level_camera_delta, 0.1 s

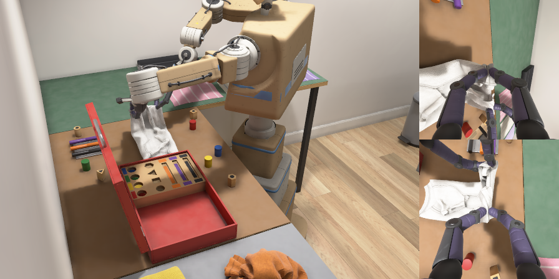R -203 787 1448, -54 81 -23, -40 0 92, 2, tips 0 -13 145, 0 5 147. L -294 785 1399, -37 70 61, -25 -70 67, 0, tips 0 7 146, 0 -10 146. Base. Camera 905, 1 55 83, 100 -1 0

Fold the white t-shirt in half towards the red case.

R500500501500500500498t500514494i500475485 L500500501t500483491i500523488 B500500500
